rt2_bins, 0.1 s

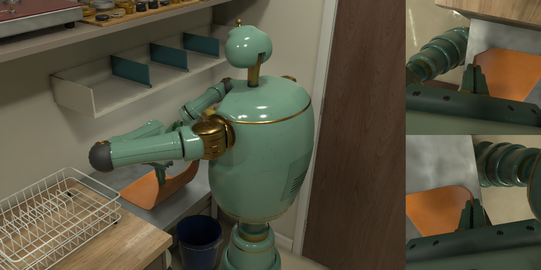R 297 -11 1028, -13 0 -99, -99 -3 13, 3. L 299 195 1029, -13 0 -99, 99 -5 -13, 3. Base. Camera -610 1098 1919, 54 -69 -48, -79 -61 -1

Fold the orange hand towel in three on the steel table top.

0 124 128 123 128 132 128 253 124 128 123 128 132 128 252 128 128 128
